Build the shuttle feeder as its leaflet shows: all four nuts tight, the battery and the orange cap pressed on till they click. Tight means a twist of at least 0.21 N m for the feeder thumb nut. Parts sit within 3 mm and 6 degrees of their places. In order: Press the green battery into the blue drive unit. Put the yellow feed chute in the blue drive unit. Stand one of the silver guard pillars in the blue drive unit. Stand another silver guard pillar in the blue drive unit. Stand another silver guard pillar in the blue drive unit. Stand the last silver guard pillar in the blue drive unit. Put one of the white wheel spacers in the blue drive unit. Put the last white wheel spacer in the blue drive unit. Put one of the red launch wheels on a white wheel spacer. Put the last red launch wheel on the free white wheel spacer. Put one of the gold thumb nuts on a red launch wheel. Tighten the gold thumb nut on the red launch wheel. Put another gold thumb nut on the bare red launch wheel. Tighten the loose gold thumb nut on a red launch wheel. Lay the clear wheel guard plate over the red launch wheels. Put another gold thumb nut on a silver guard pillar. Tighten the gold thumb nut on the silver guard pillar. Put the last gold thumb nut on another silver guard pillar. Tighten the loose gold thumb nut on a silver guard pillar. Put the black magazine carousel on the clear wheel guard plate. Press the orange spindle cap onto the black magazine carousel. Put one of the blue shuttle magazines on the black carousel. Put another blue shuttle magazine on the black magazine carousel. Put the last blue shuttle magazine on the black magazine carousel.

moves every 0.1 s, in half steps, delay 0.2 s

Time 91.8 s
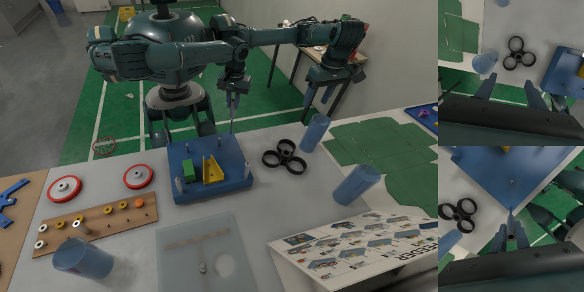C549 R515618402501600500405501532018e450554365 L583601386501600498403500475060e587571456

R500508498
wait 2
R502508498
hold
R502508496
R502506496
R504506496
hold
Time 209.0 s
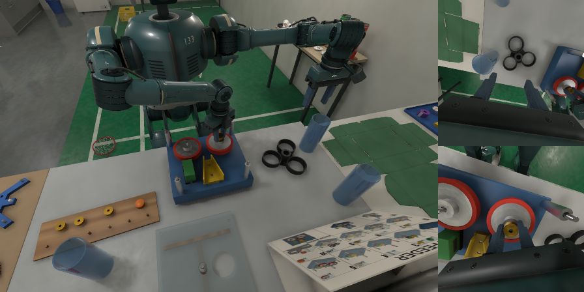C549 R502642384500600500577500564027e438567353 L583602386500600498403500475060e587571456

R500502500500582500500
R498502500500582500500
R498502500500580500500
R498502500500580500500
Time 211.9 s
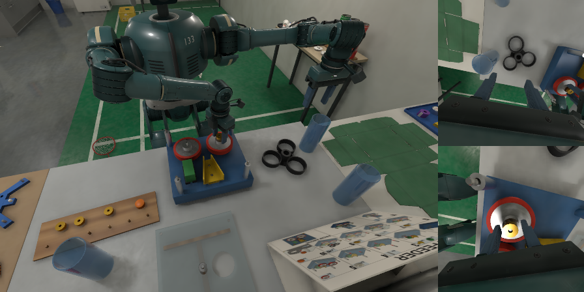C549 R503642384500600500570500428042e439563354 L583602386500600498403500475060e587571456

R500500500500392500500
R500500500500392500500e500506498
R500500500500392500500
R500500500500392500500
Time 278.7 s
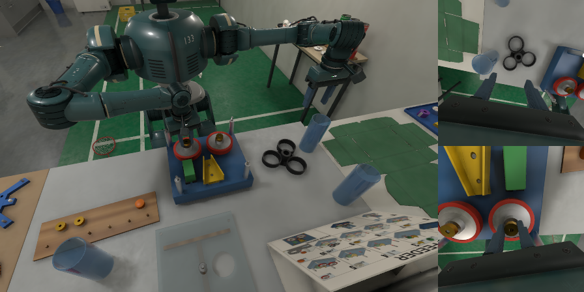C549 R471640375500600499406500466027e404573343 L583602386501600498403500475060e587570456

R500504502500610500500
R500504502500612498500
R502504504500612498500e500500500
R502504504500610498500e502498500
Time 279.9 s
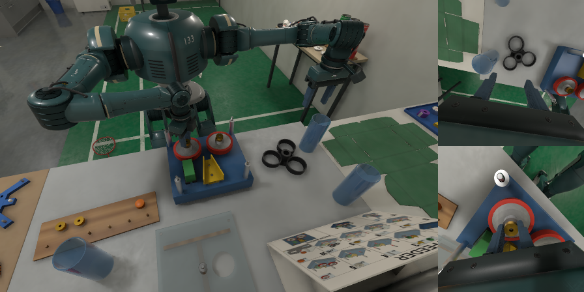C549 R470640376499600500535500594027e404574343 L583602386501600498403500475060e587571456

R504504500498610500500
R504506498498612500500e504500500
R504506498500610500500e502500500
R502506498500610500500e500502500
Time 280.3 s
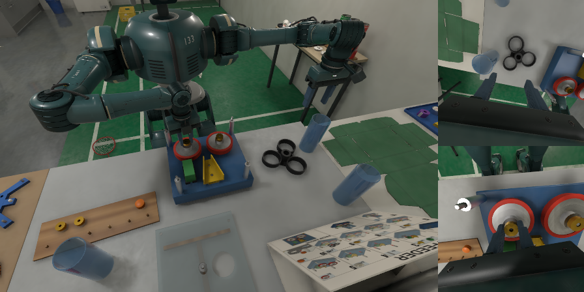C549 R470640376499600500595501531027e404575343 L583601386501600498403500475060e587571456

R502504498500610500500
R500504498500594500500
R500504498500574500500
R500504498500550500500
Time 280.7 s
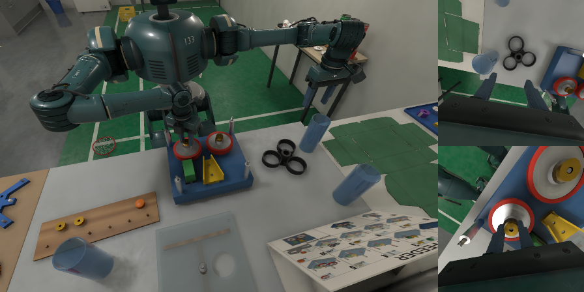C549 R471640376500600501593501464027e405575343 L583602386500600498403500475060e587571456

R500504498500532500500
R500504498500516500500
hold
hold
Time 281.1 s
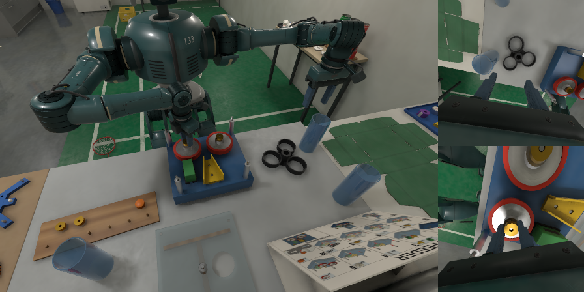C549 R471640376500600501571501430027e404575343 L583601386500600498403500475060e587571456

R500504498500502500515
hold
hold
hold
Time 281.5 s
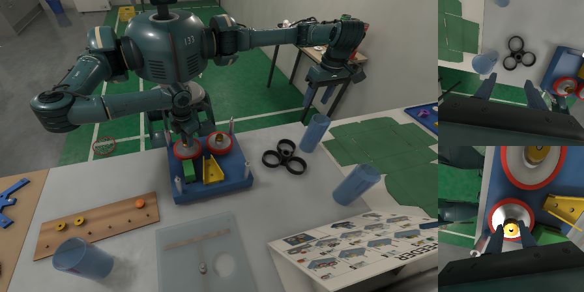C549 R471640376500600501570501429036e404576343 L583602386500600498403500475060e587571456

R500500500500492500500
R500500500500456500500
R500500500500418500500
R500500500500396500500
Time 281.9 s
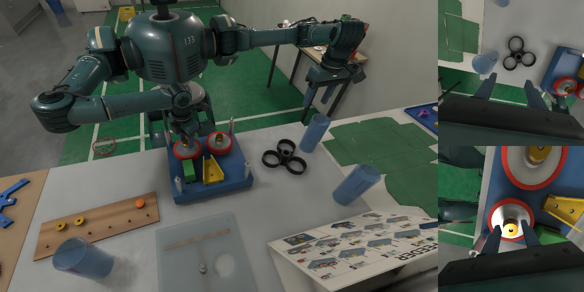C549 R471641376500600501572501430042e404576343 L583602386500600498403500475060e587571456

R500502500498392500500e502492500
R500500500498392500500e502490500
R500500500500392500500e500492500
R500500500500392500500
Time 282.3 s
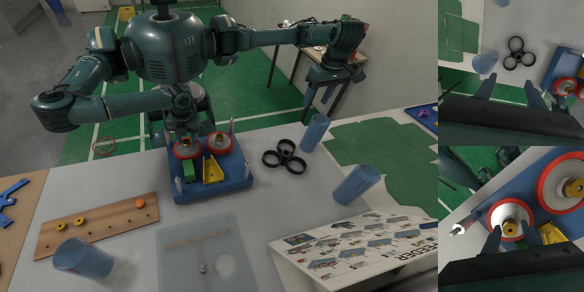C549 R471641376500600500600500500042e405575343 L583602386500600498403500475060e587571456

R498502500500392500500
R498500500500392500500
R498498500500392500500
R500498500500392500500
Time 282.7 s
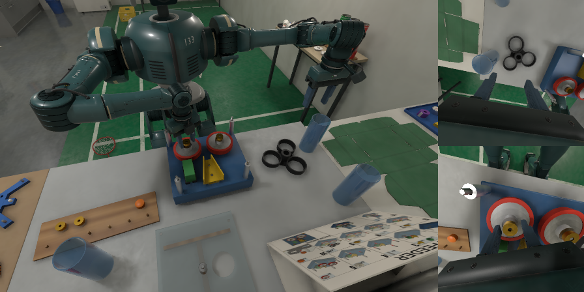C549 R471641376499600500571501570042e405574343 L583602386500600498403500475060e587571456

R500498498500394500500e498492500
R500500498500392500500e500490500
R500500498500392500500
R500500500500392500500
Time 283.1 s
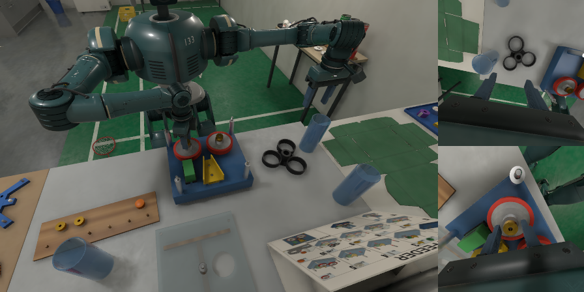C549 R471640375500600500501500600042e405574343 L583602386500600498403500475060e587571456

R500500500500392500500
R500500500500392500500
R500500500500392500500
R500500500500392500500
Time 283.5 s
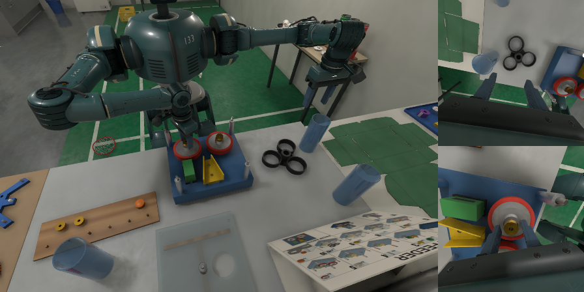C549 R471640375500600499430501572042e404573343 L583602386500600498403500475060e587571456

R500500500500392500500
R500500500500392500500
R500500500500392500500e502492502
R500500500500392500500
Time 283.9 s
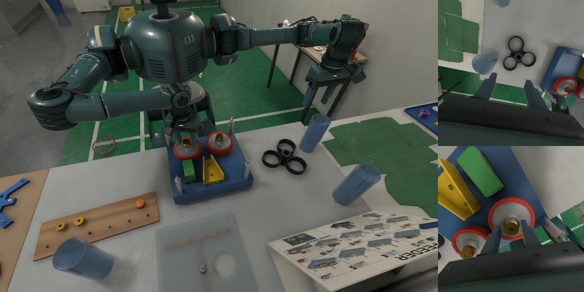C549 R471640375501600499400501502042e404574343 L583602386500600498403500475060e587571456

R502500500500392500500
R500500500500392502500
R500500500500392502500
R500500500500392500500e502494500
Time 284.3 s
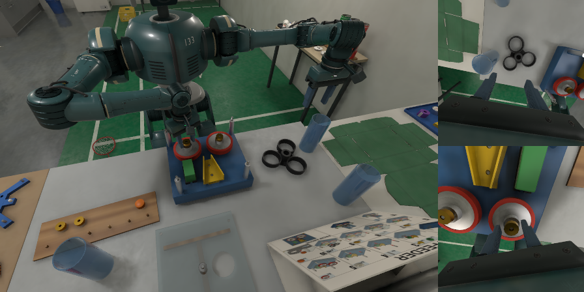C549 R471640375501600500422501438042e404573343 L583602386500600498403500475060e587571456

R500500500500396500500
R500500502500414500500
R500502500500436500500
R500500500500460500500
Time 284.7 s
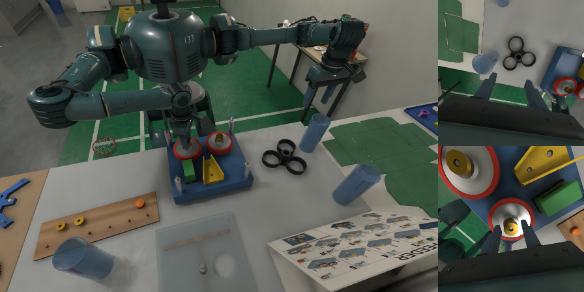C549 R471640376500600500495500400042e405572343 L583601386501600498403500475060e587570456

R500500500500478500500
hold
R500500500
hold
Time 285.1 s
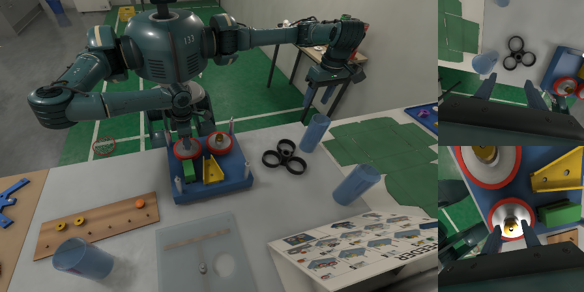C549 R471640376500600501521501402042e405573343 L583602386500600498403500475060e587571456

hold
R500500500500500500493
hold
R500500500500500500493
hold
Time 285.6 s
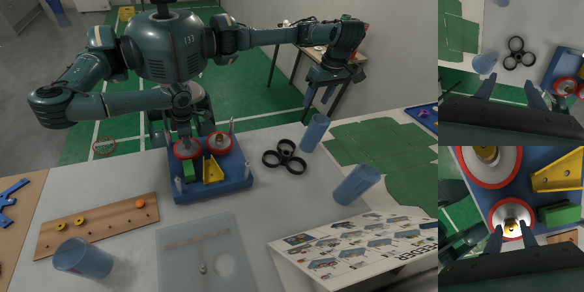C549 R471640376500600501521501402035e405573343 L583602386500600498403500475060e587571456

R500500500500500500493
hold
hold
hold
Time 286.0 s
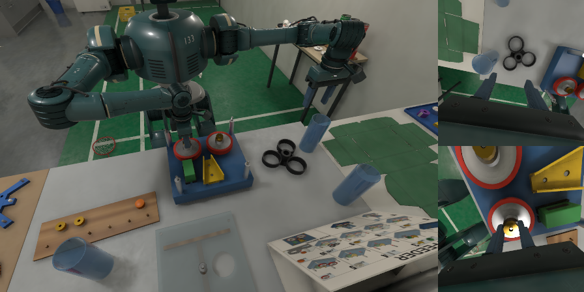C549 R471640376500600501521501402029e405573343 L583602386500600498403500475060e587571456

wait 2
R500498500500526500500
R500498500500556500500
R500498500500582500500
R500498500500598500500
R500498502500606500500e500494500
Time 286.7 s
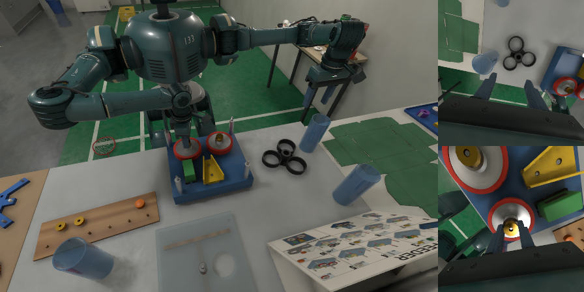C549 R471640376500600501495501400029e405573343 L583602386500600498403500475060e587571456

R500498502500610500500
R500500502500610500500
R500500502500608500500
R500500502500608500500
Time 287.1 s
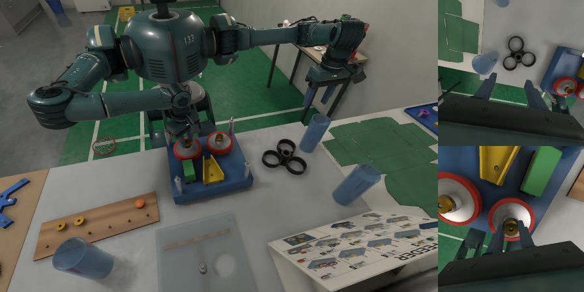C549 R471641375500600500427500432029e404573343 L583602386500600498403500475060e587570456

R500500502500610500500e500498500
R500500502500610500500e500496500
R502500502500610500500e502500500
R502500500500610500500e502502500
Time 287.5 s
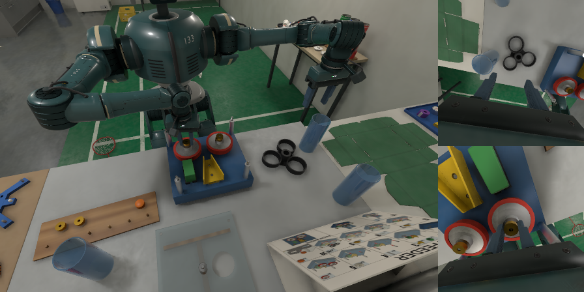C549 R471641375500600499400500504029e404573343 L583602386500600498403500475060e587571456

R502500500500610500500e502502500
R502498500500610500500e500502500
R502498500500608498500e498502500
R502498500500608498500
